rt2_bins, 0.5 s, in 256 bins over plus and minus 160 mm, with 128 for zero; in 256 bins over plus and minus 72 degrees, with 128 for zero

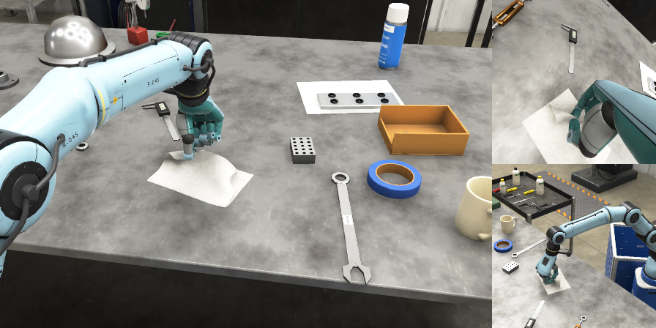R 680 -665 927, -25 23 -94, 70 -63 -34, 0, tips 19 46 128, 23 61 129, 8 53 75, -12 52 67, -26 50 61. Camera -60 -275 1500, 66 -48 -58, -59 -81 0

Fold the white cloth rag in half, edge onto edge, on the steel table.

0 125 136 152 120 120 127 255 128 128 128 128 128 128 128 128 128 128 128 128 128 128 128
